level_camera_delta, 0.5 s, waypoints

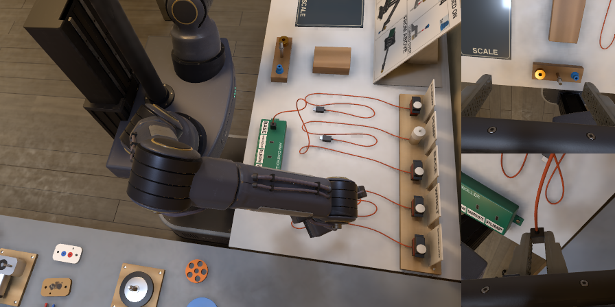R 22 874 256, -29 94 19, 35 29 -89, 15. L 107 727 853, 0 100 0, -17 0 -98, 110. Base. Camera 1009, -14 89 43, 99 15 0

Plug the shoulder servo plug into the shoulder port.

R463498606533462457485 L500500500500500500500 B500500500
